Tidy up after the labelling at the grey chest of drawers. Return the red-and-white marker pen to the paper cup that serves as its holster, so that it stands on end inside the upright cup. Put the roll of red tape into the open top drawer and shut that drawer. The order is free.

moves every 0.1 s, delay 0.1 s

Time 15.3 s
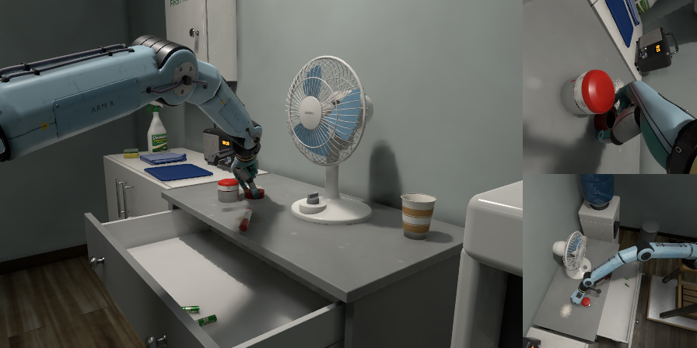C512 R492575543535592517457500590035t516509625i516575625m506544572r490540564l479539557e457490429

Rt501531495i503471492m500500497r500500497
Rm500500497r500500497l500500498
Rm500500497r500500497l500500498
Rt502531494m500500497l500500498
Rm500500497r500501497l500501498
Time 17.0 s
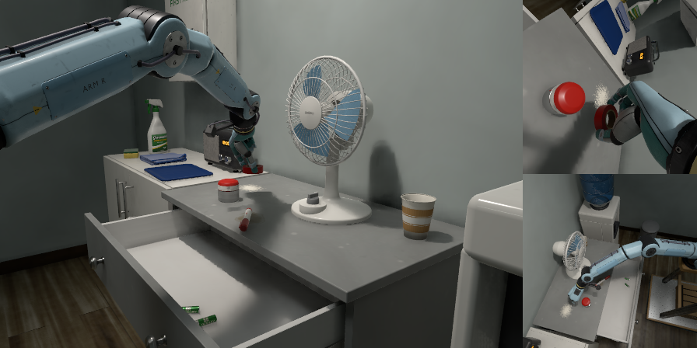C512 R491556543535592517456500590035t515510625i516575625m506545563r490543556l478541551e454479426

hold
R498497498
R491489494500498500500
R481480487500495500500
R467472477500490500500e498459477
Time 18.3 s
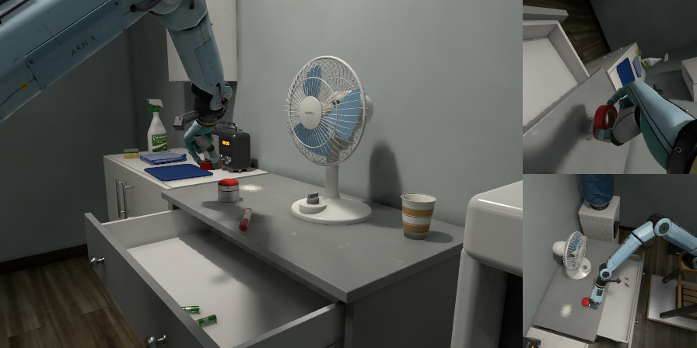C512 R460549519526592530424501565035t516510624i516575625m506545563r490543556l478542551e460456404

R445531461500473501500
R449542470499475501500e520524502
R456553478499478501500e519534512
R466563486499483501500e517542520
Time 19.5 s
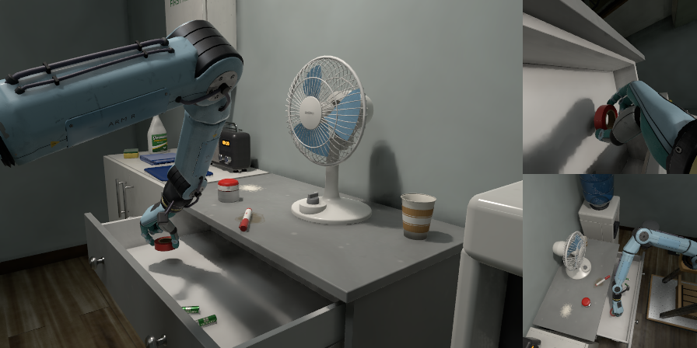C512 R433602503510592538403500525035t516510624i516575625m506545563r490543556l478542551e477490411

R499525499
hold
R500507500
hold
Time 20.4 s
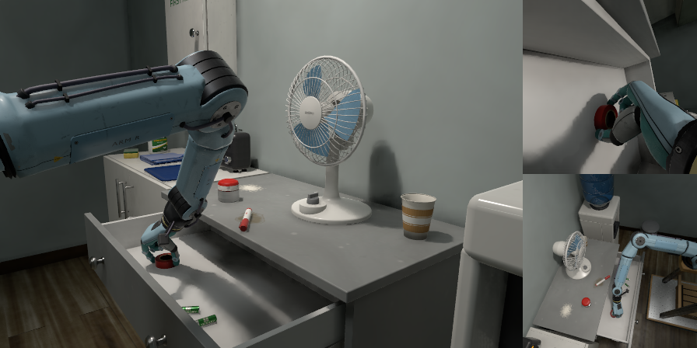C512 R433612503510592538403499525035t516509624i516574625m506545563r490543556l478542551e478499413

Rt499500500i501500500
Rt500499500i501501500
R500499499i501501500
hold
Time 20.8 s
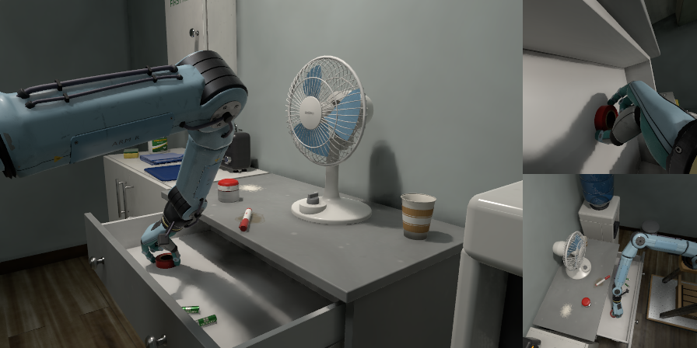C512 R433612503510592538403500526038t516507624i516576625m506545563r490543556l478542551e478499413

Rt500498500i500502500
Rt500495500i500509500m500499503r500498502l500499502
Rt500494500i500513500m500500506r500499504l500499503
Ri499510500m500500506r500497504l501498505
Rt499499500m500500506r500499505l501499503
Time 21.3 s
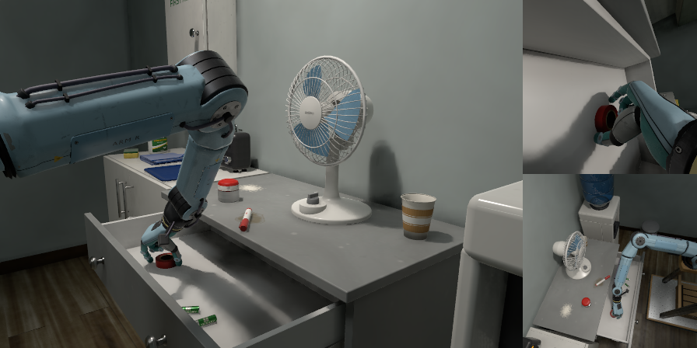C512 R433612503510592538403500526049t516502624i516588626m506544568r490542559l478541553e478499413

Rt499502500m500499505r500500504l501498503
Rr500500504l501499503
Rm500500502r500500502
Rr500500502l500500502
hold
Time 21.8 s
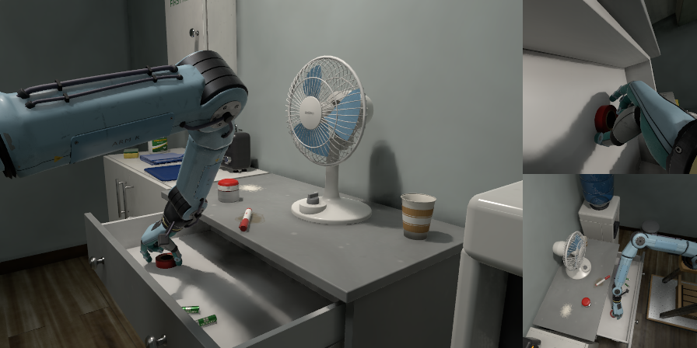C512 R433612503510592538403500526048t515503624i515590626m506544574r490540565l479539559e478499413

Rr500500501
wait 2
R499485500t500497500i500503500
R499470500
R498450499
R497438497500499499500i500501500e489445488
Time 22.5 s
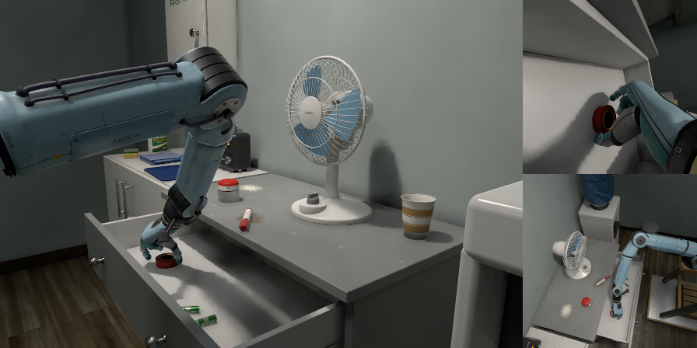C512 R433609503510592538403500526052t515501624i515592626m506544574r490540566l479539559e478497412

R490431491501498499500e488441484
R483431485502496498500e486439480
R473437475504495497500
R465445467506493495500
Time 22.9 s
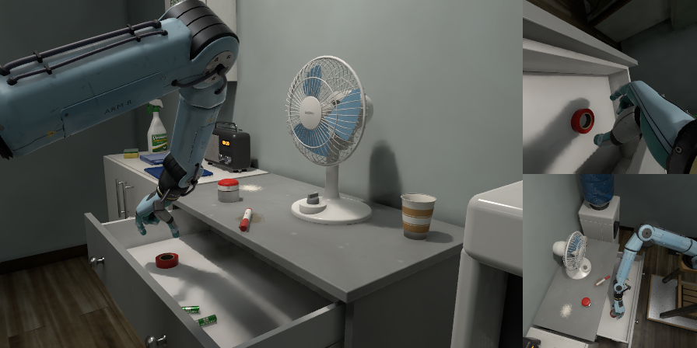C512 R431589501510591539403500524053t515500624i515593626m506544574r490540566l479539559e475479408

R457455459507492495500
R451466454508491494500
R448479450508492494500
R446490448508492495500
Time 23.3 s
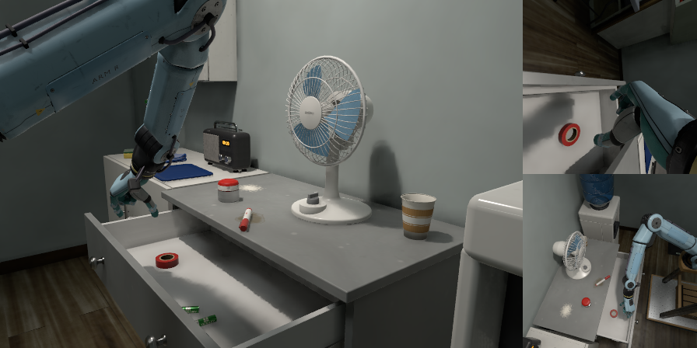C512 R419574490512588547401504516053t515500624i515593626m506544574r490540566l479539559e472464399

R446500447507493495500
R446507446506493495500
R446512446506494495500e487496513
R449515448507494494500
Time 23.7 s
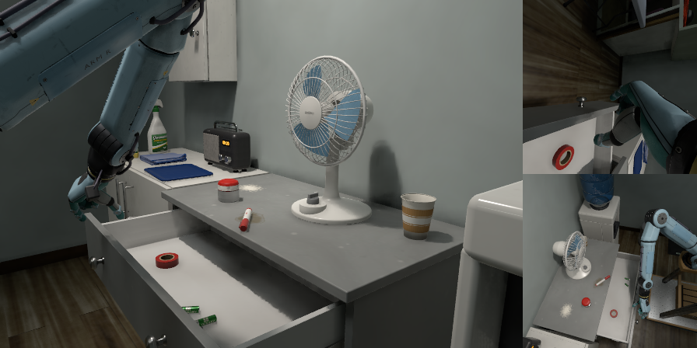C512 R402572474513583555401509509053t515500624i515593626m506544574r490540566l479539559e468458397

R463516460510492492500
R479518475512490489500
R497530492512491489500
R508544504510492491500e508542528
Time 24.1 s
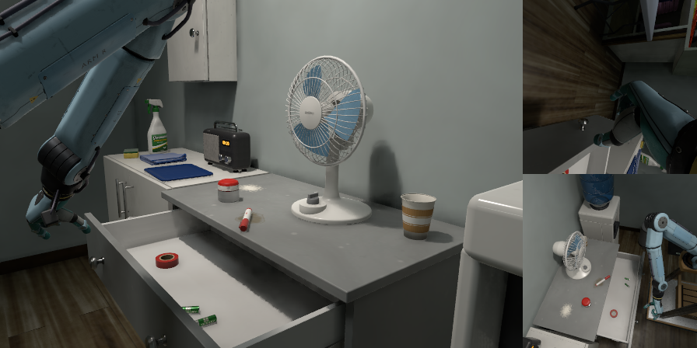C512 R390577461515576563401517503053t515500624i515593626m506544574r490540566l479539559e464458403

R511557508507495494500e516559531
R511561507e518565528
R513551509e517553518
R519536512e517537505
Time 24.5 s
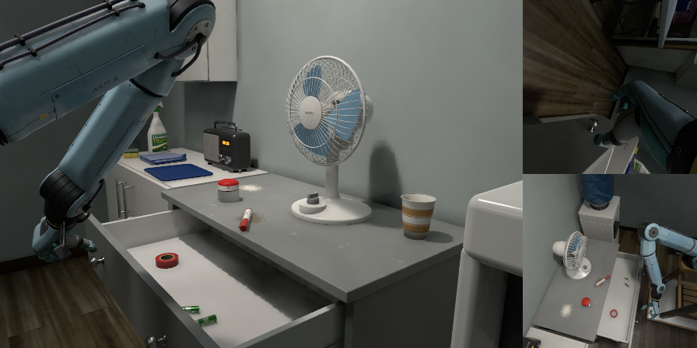C512 R392592463516569571403525498053t515500624i515593626m506544574r490540566l479539559e467473412

R526519518e518520493
R532508522e518509486
R538502527e520505481
R546500532e523505477
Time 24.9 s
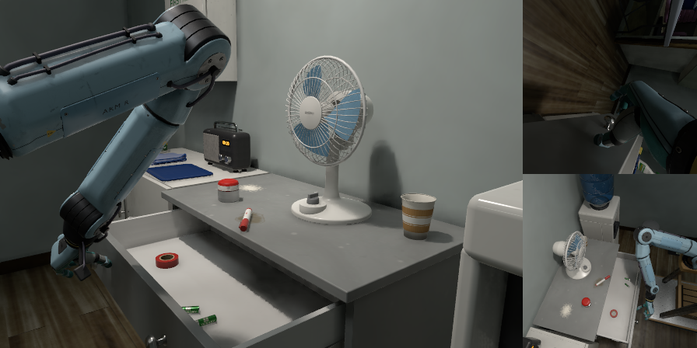C512 R399601468516568571403525497049t515504625i515593626m506544574r490540566l479539559e473483412

R551500537t499490500e523509477
R553499538t498488499e524511476
R553499538t498487499e523515478
R553498537t498488498e521517480
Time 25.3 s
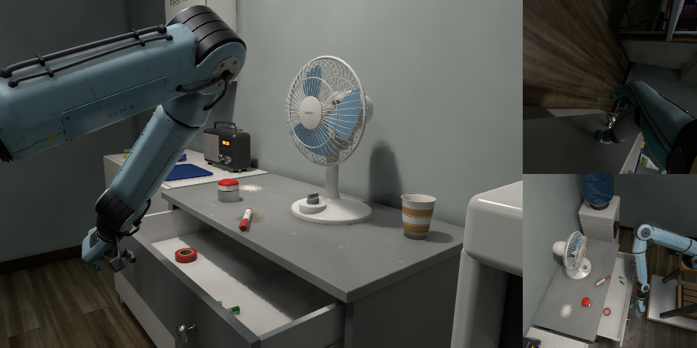C512 R413602478516568571403525497047t516506625i515593626m506544574r490540566l479539559e479485406

R553498537t498487498
R553498536t498486498
R551498535t498486498
R547498532t498485497
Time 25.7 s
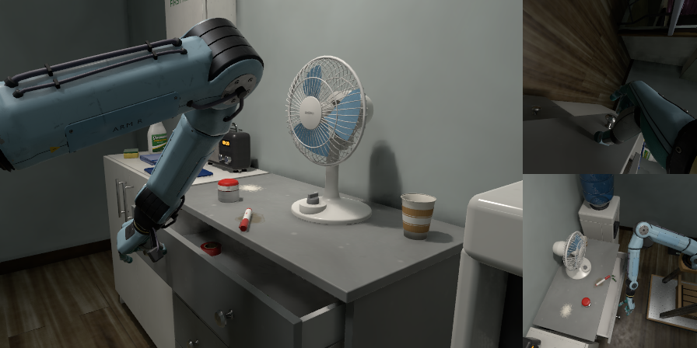C512 R428602489515568571403525497049t516504625i515593626m506544574r490540566l479539559e485490400

R540498527
R532498522t498488497
R525498517
R521498515
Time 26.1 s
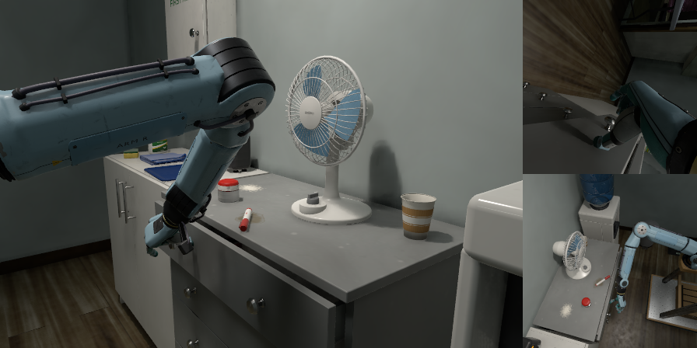C512 R441602498515568571403525497057t515496623i515593626m506544574r490540566l479539559e489497397

R519498513t499495499
R516498511t499495499
R511497508t500498500
Rt501505501
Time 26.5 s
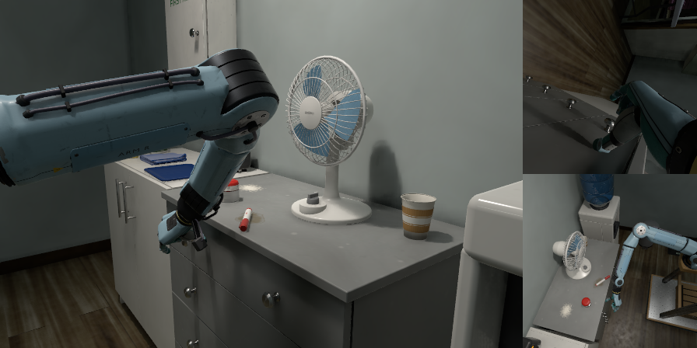C512 R448602502516568571403525497061t514493623i515593626m506544574r490540566l479539559e490500397

Rt500504501
R501499502t499502500
Re498497503
hold
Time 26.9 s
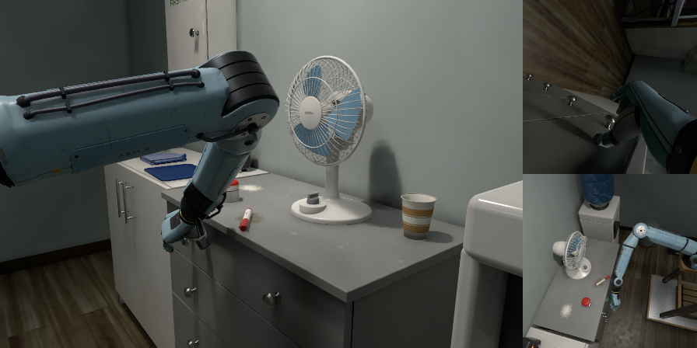C512 R449601503516568571403525498052t516501624i515593626m506544574r490540566l479539559e490501397

hold
Rt499498500
hold
Rt499497500
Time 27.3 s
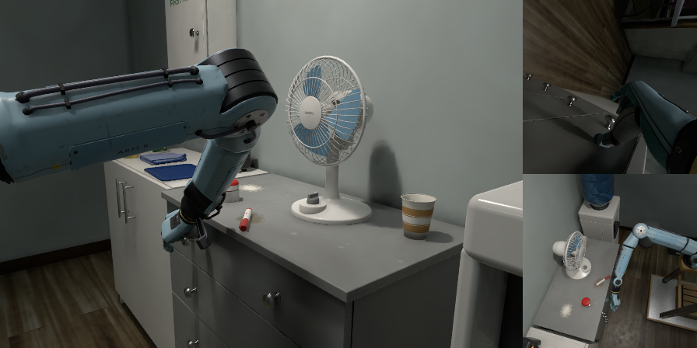C512 R449601504516568571403525498052t515501624i515593626m506544574r490540566l479539559e490500397

hold
R502499501
R503499502t498497500
R504499503
hold
Rt498494499
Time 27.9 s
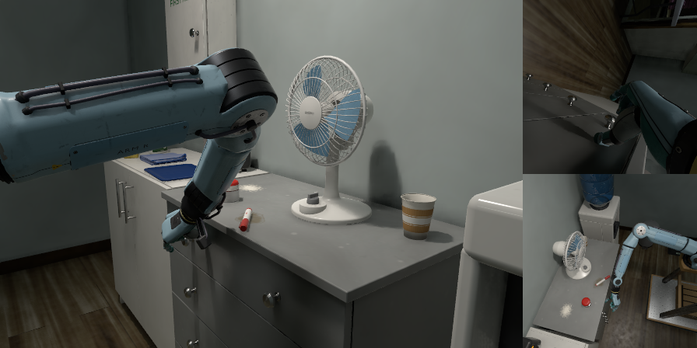C512 R450601504516568571403525498050t515503625i515593626m506544574r490540566l479539559e490500397

Rt498492499
hold
Rt498491499
Rt497490498
R504500503t497489498
R505500504t497489498
R506499504
Rt497488498
R505500504t497487498
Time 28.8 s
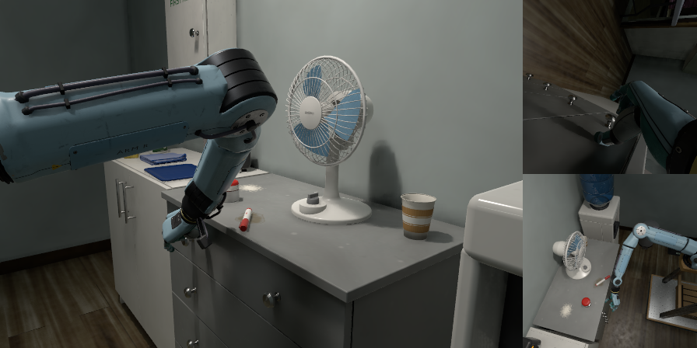C512 R450601504516568571403525498049t516505625i515593626m506544574r490540566l479539559e490500397

R504500504
Rt497485498
Rt497485497
R502499503t498493499i500499500
R494495497t499501500i500495500
R484488488t499505500i500492500
R472477475t499508500i500490500
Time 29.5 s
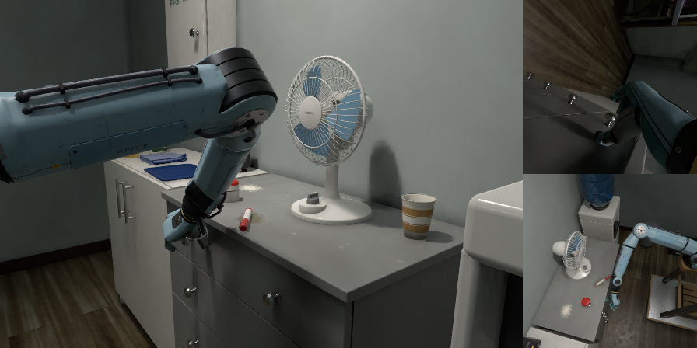C512 R450601504517568571403525498046t517506624i515591626m506544574r490540566l479539559e490499397

R469466465500500502500t499500500i500499500
R484457460500501504500t500508500i500492500m500500499r500500499l500500499
R504451459500502506500t500499500i500499500m500500501r500500501l501500500
R523448460500503508500t500503500i500496500m500500501
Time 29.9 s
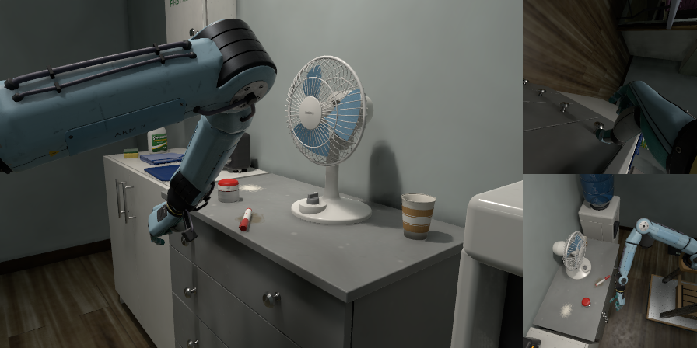C512 R442592495515568571403524498037t515511624i515583626m506544574r490540566l478539559e489489393

R533447462500503509500t500508499i500491499m500500499r500500499
R539448463501503509500t500501500i500499500m500500499r500500499
R543450465501503509500t500499500i500502500r499500500e515492430
R549455465500503508500m500500501r500500501e512497434
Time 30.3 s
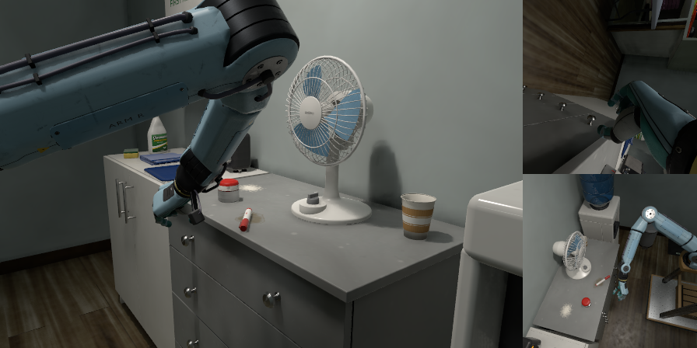C512 R451576483512569571401515502027t515517624i515576625m506544574r490540565l479539559e496483372

R554462467500503508500i500501500e510503439
R560472470500502508500e510511445
R563483474500502507500
R560493479500502506500
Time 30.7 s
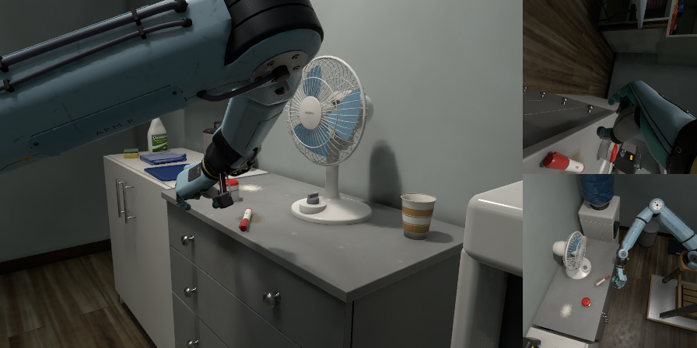C512 R467564473508570571400506505032t515514624i515579625m506544574r490540566l479539559e499483352

R553500484
R541504489500501503500
R529504493
R516502496
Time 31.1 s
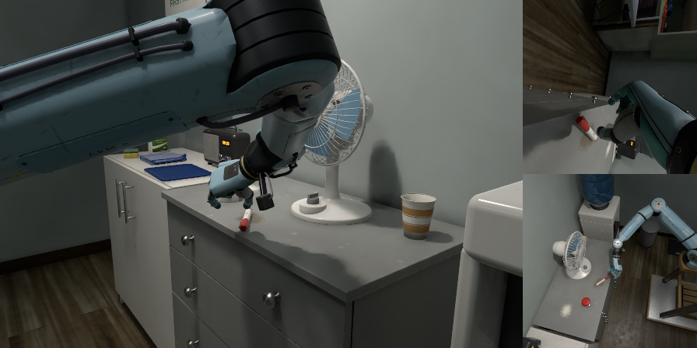C512 R484563467505570571400501506032t515514624i515579625m506544574r490540566l479539559e502489344

R508500498
hold
hold
hold
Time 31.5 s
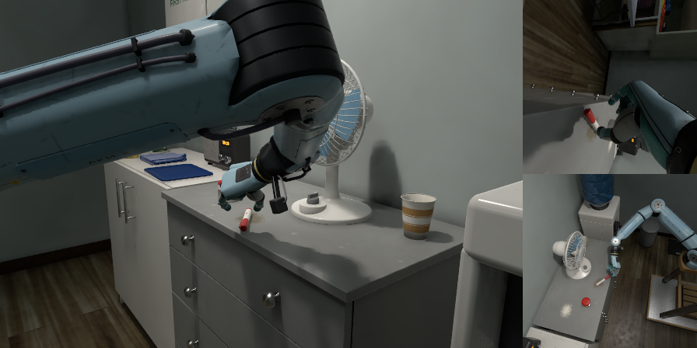C512 R489563466505570571400500507032t515514624i515579625m506544574r490540566l479539559e502491343

hold
hold
hold
R498499501
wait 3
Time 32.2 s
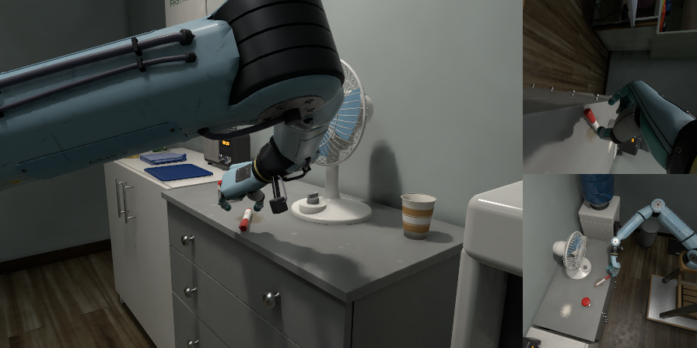C512 R489563466505570571400500507032t515514624i515579625m506544574r490540566l479539559e502491343

R499499500
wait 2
R500508509500501500500t500504500i500496500
R502517517500502500500t500505500i500495500
R502526521t500505500i500495500
R502529518501502500500t500504500i500495500
